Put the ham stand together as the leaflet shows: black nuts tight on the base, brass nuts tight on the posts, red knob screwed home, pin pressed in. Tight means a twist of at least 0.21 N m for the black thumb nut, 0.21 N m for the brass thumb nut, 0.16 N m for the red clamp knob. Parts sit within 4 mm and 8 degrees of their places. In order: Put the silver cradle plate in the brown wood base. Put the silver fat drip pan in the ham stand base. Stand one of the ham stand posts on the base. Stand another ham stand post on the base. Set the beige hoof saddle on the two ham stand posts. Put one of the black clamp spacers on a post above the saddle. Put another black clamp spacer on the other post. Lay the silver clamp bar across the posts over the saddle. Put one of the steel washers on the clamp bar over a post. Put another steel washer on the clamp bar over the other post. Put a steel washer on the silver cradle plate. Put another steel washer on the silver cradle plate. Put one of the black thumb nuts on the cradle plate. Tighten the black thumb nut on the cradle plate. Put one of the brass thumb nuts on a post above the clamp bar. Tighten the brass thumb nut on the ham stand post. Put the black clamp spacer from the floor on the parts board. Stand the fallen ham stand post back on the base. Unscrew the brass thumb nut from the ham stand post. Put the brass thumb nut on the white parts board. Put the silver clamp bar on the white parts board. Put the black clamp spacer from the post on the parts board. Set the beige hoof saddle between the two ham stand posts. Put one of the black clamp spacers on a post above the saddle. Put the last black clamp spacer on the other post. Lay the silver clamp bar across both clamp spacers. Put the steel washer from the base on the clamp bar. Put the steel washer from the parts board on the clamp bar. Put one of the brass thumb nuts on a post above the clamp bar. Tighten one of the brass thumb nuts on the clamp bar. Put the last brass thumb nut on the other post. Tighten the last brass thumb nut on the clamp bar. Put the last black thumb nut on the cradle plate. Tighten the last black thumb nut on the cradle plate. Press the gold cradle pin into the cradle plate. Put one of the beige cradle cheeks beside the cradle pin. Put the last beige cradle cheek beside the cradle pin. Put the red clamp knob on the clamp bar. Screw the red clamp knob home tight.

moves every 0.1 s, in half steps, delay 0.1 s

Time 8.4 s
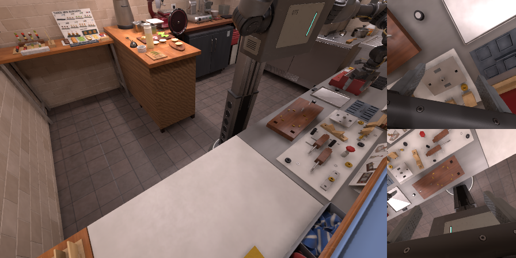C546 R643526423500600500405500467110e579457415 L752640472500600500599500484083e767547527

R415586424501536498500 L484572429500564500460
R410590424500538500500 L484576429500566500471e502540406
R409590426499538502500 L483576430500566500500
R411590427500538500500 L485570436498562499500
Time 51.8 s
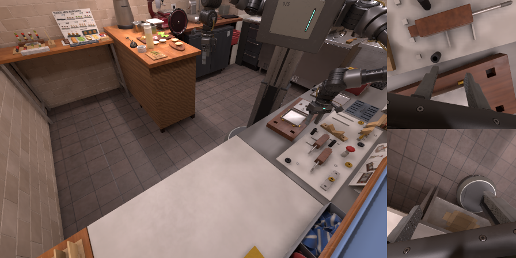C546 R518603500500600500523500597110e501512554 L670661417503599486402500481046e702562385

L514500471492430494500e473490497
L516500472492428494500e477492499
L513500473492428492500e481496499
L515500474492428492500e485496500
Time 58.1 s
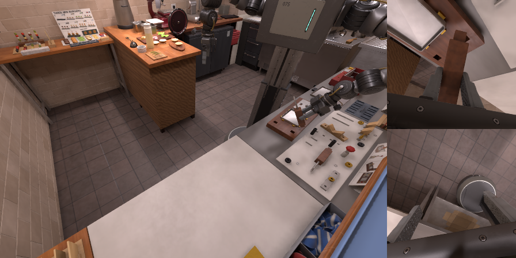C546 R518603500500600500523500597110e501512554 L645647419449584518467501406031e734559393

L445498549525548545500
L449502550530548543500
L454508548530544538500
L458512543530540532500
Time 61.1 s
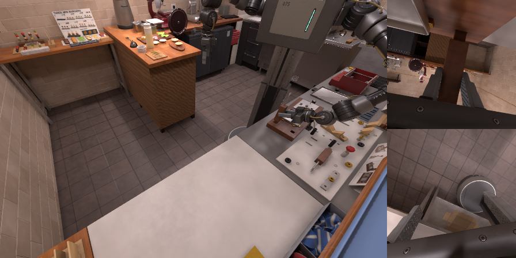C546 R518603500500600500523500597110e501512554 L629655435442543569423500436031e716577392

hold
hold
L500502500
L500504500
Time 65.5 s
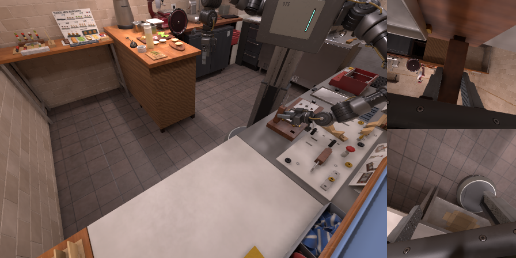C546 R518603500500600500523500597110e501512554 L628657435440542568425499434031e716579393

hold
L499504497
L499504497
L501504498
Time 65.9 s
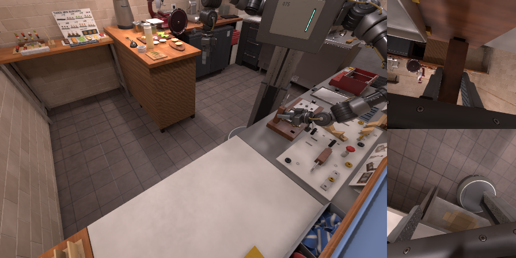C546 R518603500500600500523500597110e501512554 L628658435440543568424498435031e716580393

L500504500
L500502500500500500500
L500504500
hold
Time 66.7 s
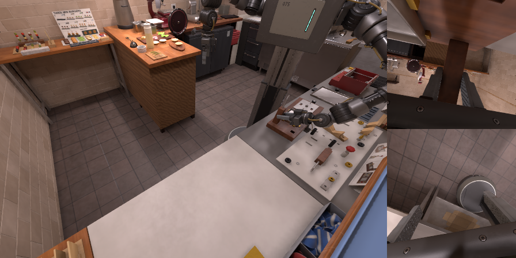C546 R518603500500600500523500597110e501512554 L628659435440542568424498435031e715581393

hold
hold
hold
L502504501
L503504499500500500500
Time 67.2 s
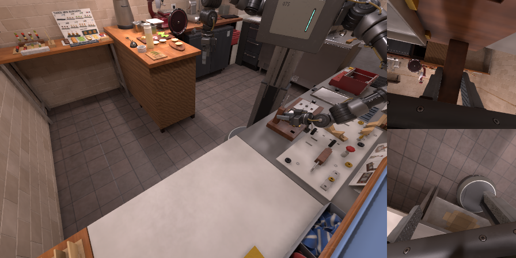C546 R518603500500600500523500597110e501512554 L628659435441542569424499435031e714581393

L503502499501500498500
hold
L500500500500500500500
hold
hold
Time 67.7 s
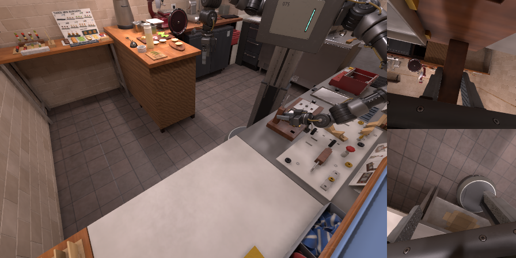C546 R518603500500600500523500597110e501512554 L628659435441542569424499435031e714581393

hold
hold
L500500500500500500515
hold
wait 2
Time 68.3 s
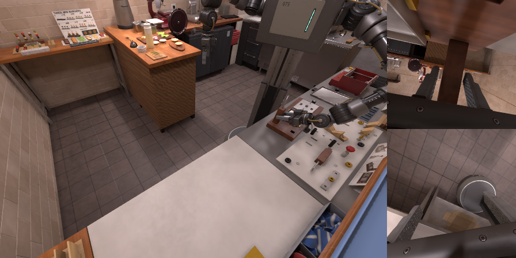C546 R518603500500600500523500597110e501512554 L628659435441542569424499435046e714581393

hold
L508494492
L517488479
L534478460498498499500
L547470444495494496500
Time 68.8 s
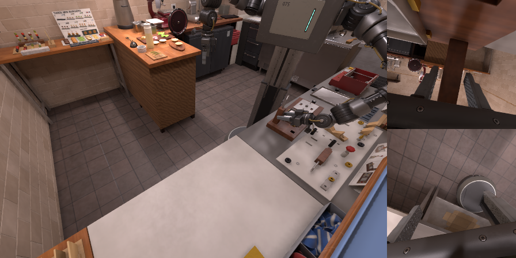C546 R518603500500600500523500597110e501512554 L630658433441542569424499435046e716579393

L549478434486482486500
L541492432476466475500
L536508435471456466500
L534514432470452462500
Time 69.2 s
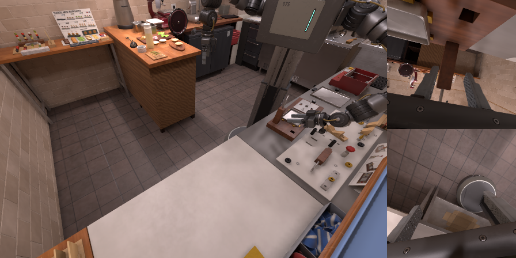C546 R518603500500600500523500597110e501512554 L638655421438553558432500427046e727571393

L537516431472450458500
L538518429475450455500e520468499
L542518431480452453500
L542518431485452453500
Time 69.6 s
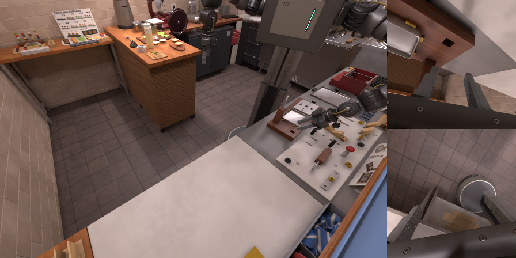C546 R518603500500600500523500597110e501512554 L646657408442577525459499409046e735565395

L545518434487452452500
L545518434491452449500
L546518437495452448500
L545518438500450448500
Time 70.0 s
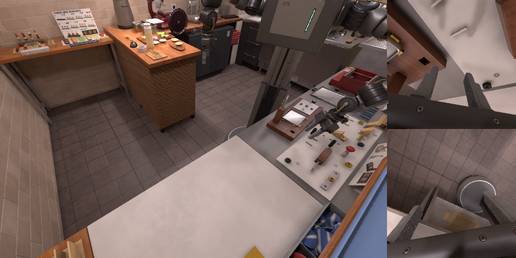C546 R518603500500600500523500597110e501512554 L654661395465594503490500400046e731562392

L546516441506450448500e413492471
L544514445510452450500
L545514447512452449500
L545516454517452449500
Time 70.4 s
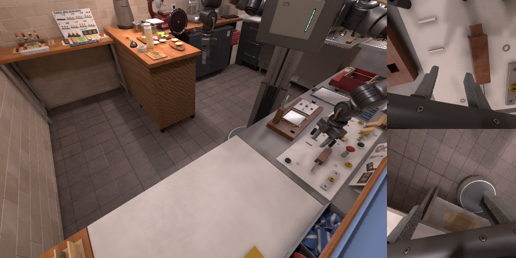C546 R518603500500600500523500597110e501512554 L663664384497600500523500403046e716560387

L539514462522452453500
L532512470524456458500e386516498
L521508481520464467500e395508502
L511504489514474477500e416504504
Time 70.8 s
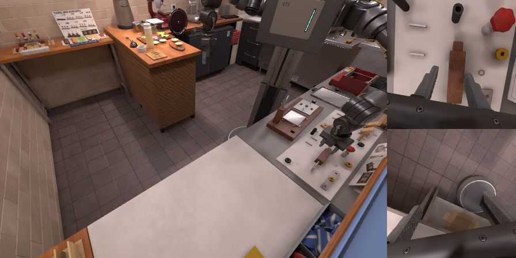C546 R518603500500600500523500597110e501512554 L671667376526595517553501415046e696564385

L506502496507486488500e448504505
L504502500502494494500
L502500501
hold
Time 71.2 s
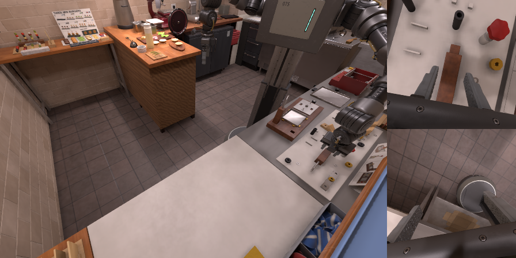C546 R518603500500600500523500597110e501512554 L673667374533591526562500422046e685564385

hold
hold
hold
L499500502
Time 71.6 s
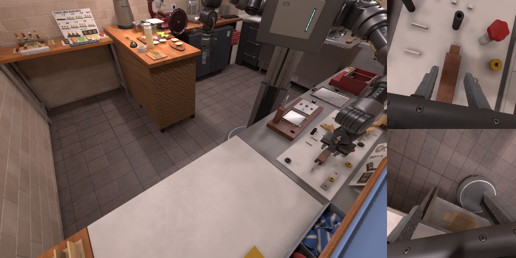C546 R518603500500600500523500597110e501512554 L673667374533591526563500422046e685564385

hold
hold
hold
L498514499
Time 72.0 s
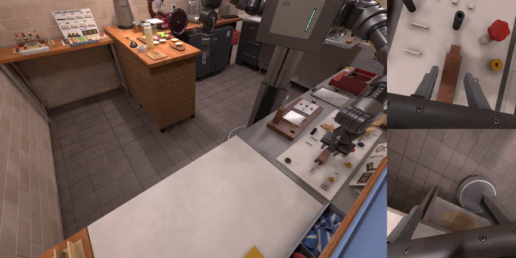C546 R518603500500600500523500597110e501512554 L673667374533591526563500422046e685564385

L498528499502502501500
L499538502
L500538500
L500536500
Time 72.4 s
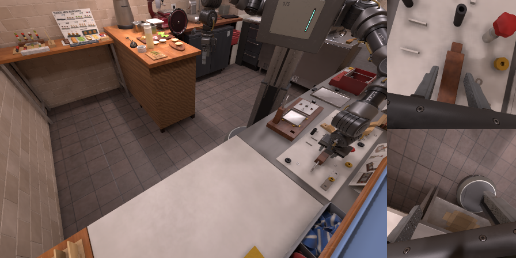C546 R518603500500600500523500597110e501512554 L672673374533591527562501421046e682568387

L500530500
L500518500
hold
hold
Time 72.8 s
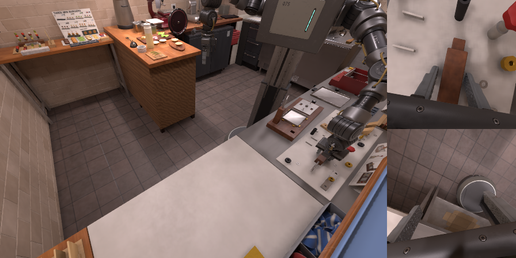C546 R518603500500600500523500597110e501512554 L672678374533591527562501421046e679572389

L499500502500500500460
L500500500500500500460
L500500500500500500460
L500500500500500500468
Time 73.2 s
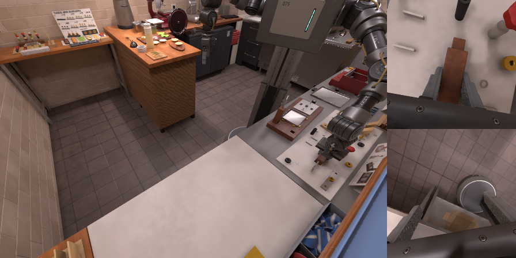C546 R518603500500600500523500597110e501512554 L672678374533591527562501421031e679573389

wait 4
L500482500
L499464502
L496446505496508505500
L494438510490516513500
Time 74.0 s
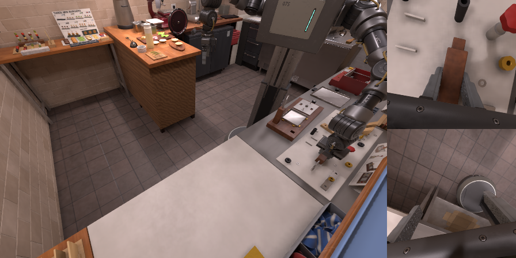C546 R518603500500600500523500597110e501512554 L672675374533591526562501421031e681570388

L483448519483530525500e598434478
L476464527480540537500e603446486
L470478535480546544500
L465478538483548547500
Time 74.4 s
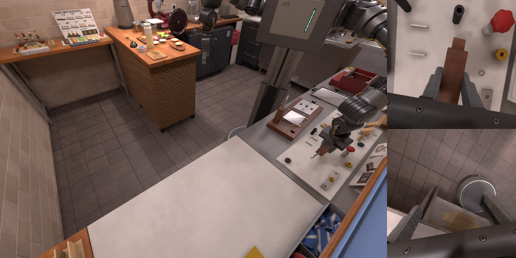C546 R518603500500600500523500597110e501512554 L669665377523597512547500412031e697559384

L464482539487548549500
L464482539490548550500
L465482542495548550500
L465480544498548551500
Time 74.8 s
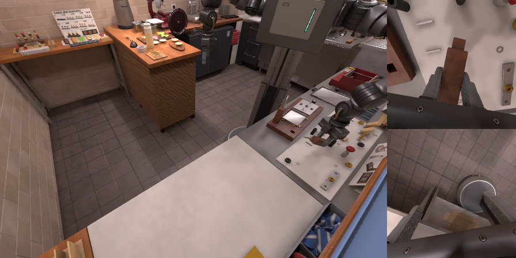C546 R518603500500600500523500597110e501512554 L663662383497600499520500402031e717555386

L466482546503548551500
L468482547507548552500
L467480549509548551500
L469480550514550551500e532508517
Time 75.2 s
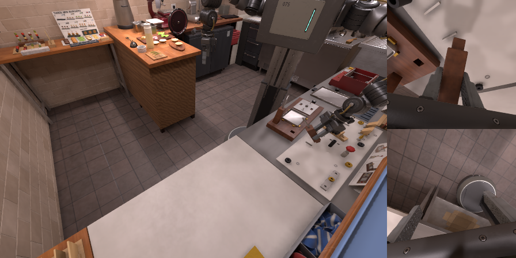C546 R518603500500600500523500597110e501512554 L656658393461592507484501401031e733557392

L471480551517550548500e507508505
L472480551522548546500e490514498
L473482554525548545500
L476486553528548542500
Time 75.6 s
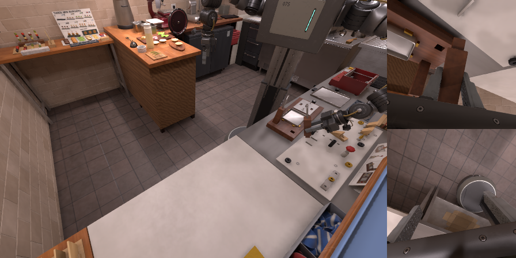C546 R518603500500600500523500597110e501512554 L650654403440574532453500412031e736558393

L479494550530546538500
L484502545528540531500
L489514532519528521500
L494522519513516512500
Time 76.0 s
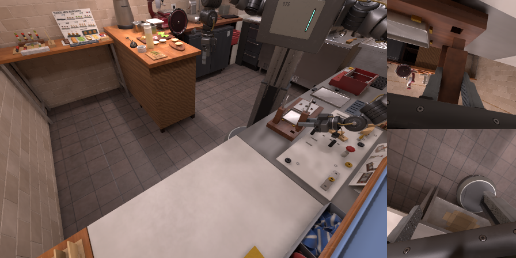C546 R518603500500600500523500597110e501512554 L646652413439549562429500430031e726566391

L499518508
hold
hold
hold
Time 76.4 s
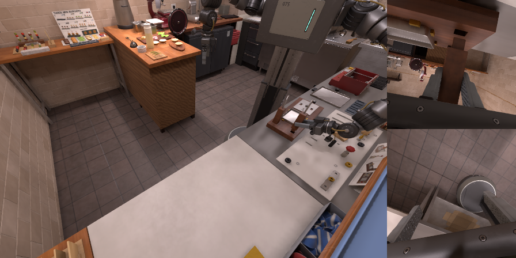C546 R518603500500600500523500597110e501512554 L645655415441542569424500435031e721570391

hold
L501506498
L502510496499500497500
L502512496
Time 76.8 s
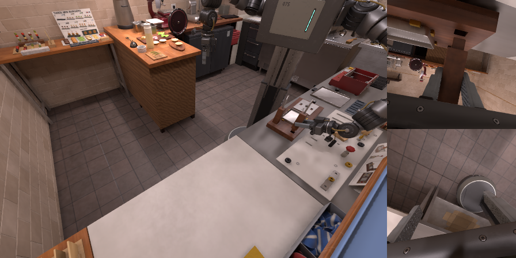C546 R518603500500600500523500597110e501512554 L645656415441542569424500435031e721570391

L501510498
hold
hold
hold
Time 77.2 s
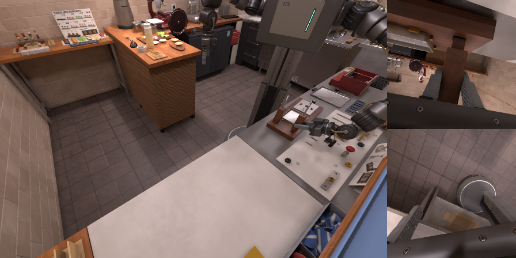C546 R518603500500600500523500597110e501512554 L645658415442543569424500435031e720571391

hold
L502502501499500502500
L502504501
L502508501
L499508502
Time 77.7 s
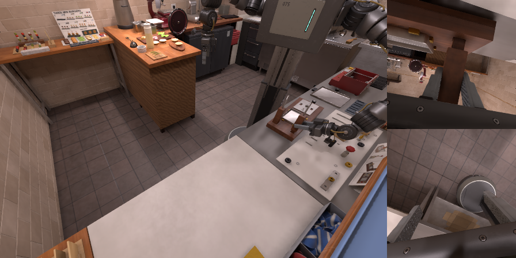C546 R518603500500600500523500597110e501512554 L645658415441543569424500435031e720572391

L500500500
hold
hold
hold
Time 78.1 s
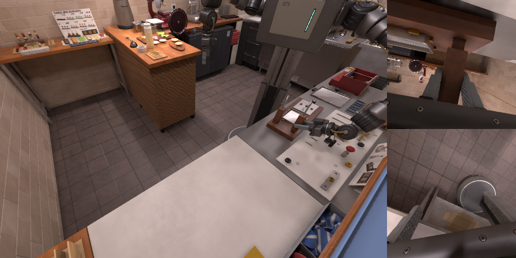C546 R518603500500600500523500597110e501512554 L645658415441543569424500435031e720572391

hold
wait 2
L499502502
L499504502
hold
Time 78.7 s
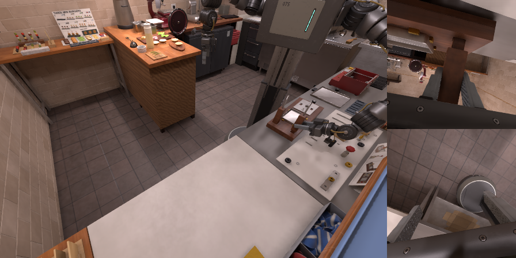C546 R518603500500600500523500597110e501512554 L645658415441543569424499435031e720572391

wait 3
L500504500
L499504502
hold
L498502504
L501502503
hold
L503502499
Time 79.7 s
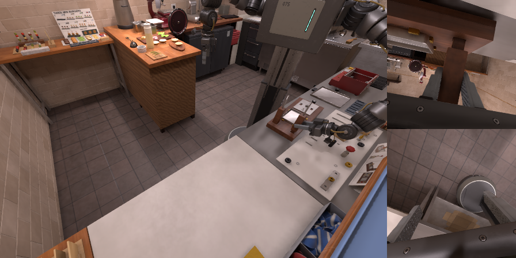C546 R518603500500600500523500597110e501512554 L645658415441543569424499435031e720572391

L501502498
hold
L500504500
hold
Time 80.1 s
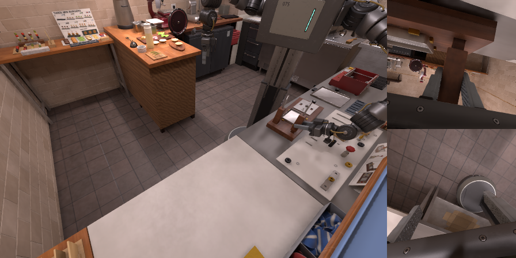C546 R518603500500600500523500597110e501512554 L645659415441542569424499435031e720572391

L501506498500502500500
L501504498
L500504500
L500502500499500502500
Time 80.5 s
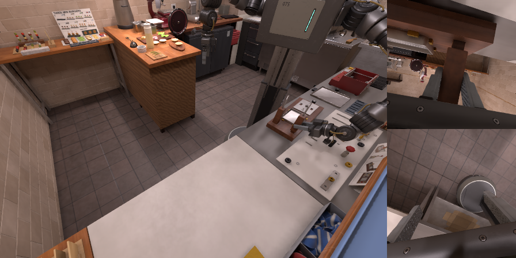C546 R518603500500600500523500597110e501512554 L645660415442542569423499436031e719573391

L500502500501500503500
L500502500
L499502502
L499502502
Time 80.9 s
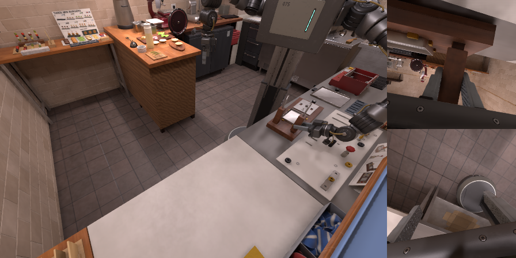C546 R518603500500600500523500597110e501512554 L645660415441541570423499436031e719574391

L499502502
L500502500501500503500
L500504500
hold
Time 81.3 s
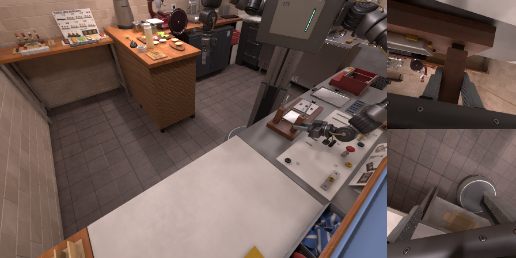C546 R518603500500600500523500597110e501512554 L645661415441541570423499436031e719574392

L499504502
L499504502
L499504502
hold
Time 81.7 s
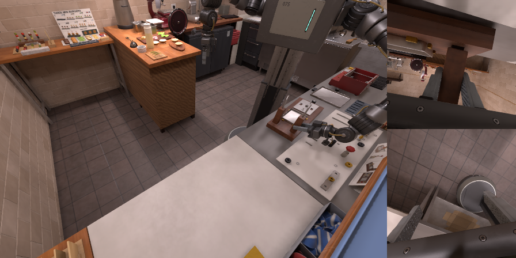C546 R518603500500600500523500597110e501512554 L645662415441541570423498436031e718575392

L500504500
L500504500500500500500
L500504500
L500502500
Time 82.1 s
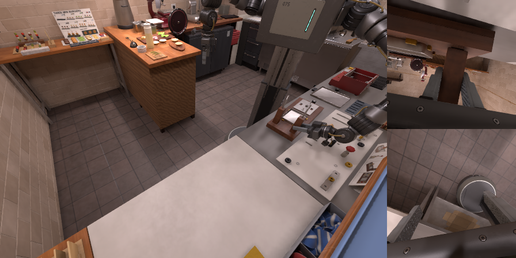C546 R518603500500600500523500597110e501512554 L645663415441540570423498436031e718576392

L500502500
L500504500
hold
L500506500
hold
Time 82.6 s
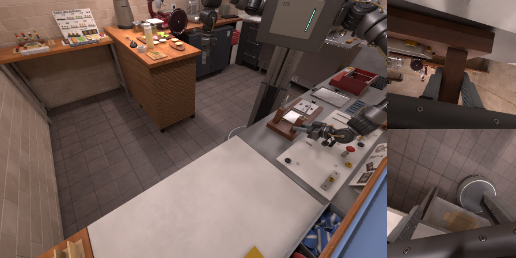C546 R518603500500600500523500597110e501512554 L645663415441541570423499436031e717576392

L500504500
hold
hold
hold
L500502500500500500500
hold
hold
L500500500
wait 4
L500500500500500500514
hold
hold
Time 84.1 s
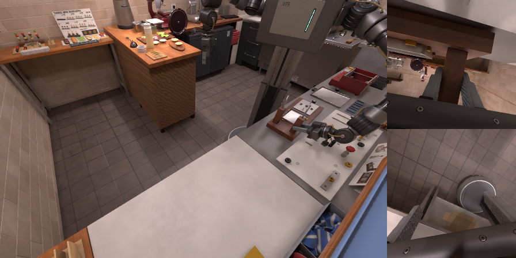C546 R518603500500600500523500597110e501512554 L645663415441541570423499436031e717576392

hold
hold
L500500500
L504496495
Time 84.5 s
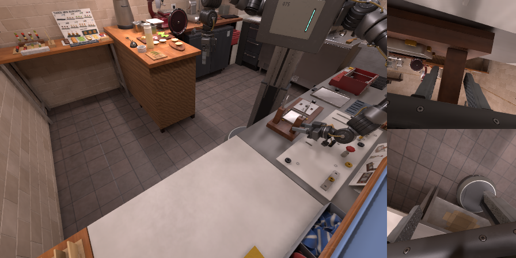C546 R518603500500600500523500597110e501512554 L645663415441541570423499436045e717576392

L513490484
L526480468
L541468452
L553458455495502496507
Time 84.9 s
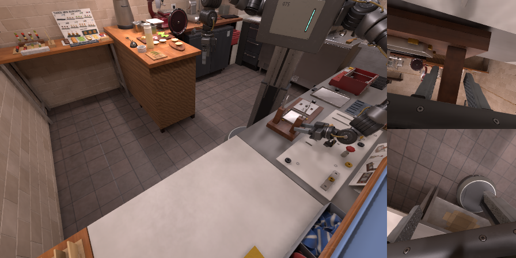C546 R518603500500600500523500597110e501512554 L647661412441541570423499436045e719574392

L564450481484504487500
L579458509471508477500
L595482526459512468500e577420512
L611504530451514462500e584444526
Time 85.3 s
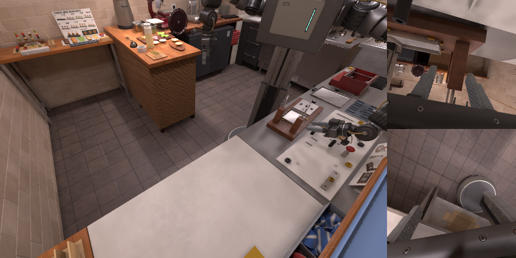C546 R518603499500600500523500597110e501512554 L659653407446551566422499437052e728561391

L618516529447516461500
L619518525446516463500
L618520523445514465500
L616524522447514465500
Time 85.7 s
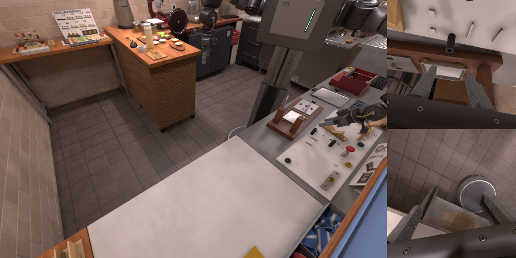C546 R518603500500600500523500597110e501512554 L681655413468582547416499445052e744551397

L616526522446514467500
L608530521448514470500
L595536517452512474500
L571540512465508481500e518520520
